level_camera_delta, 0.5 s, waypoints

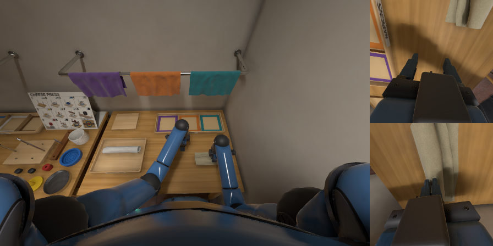R 192 801 292, 0 100 -6, 0 6 100, 8. L -16 773 385, 0 100 0, 0 0 -100, 66. Base. Camera 858, 0 80 59, 100 0 0

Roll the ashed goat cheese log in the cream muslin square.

R500504506500500500501 L501500501 B500500500
